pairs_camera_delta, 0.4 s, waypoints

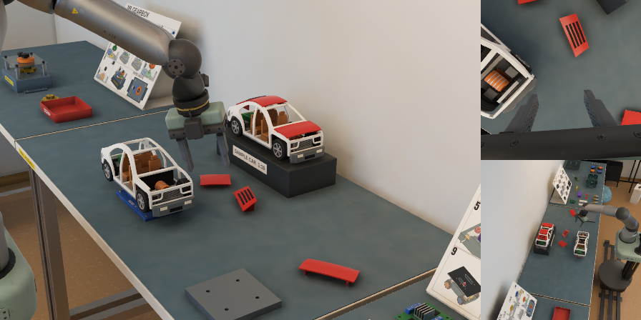R -67 5 1318, 20 86 47, 98 -12 -18, 64. Base. Camera 671, 0 -92 -39

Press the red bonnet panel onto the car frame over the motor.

position x=+85 y=+51 z=-53 rotation rx=-8.4 ry=-25.1 rz=-6.7 | base forward=+0 left=+0 turn_left=+0.0
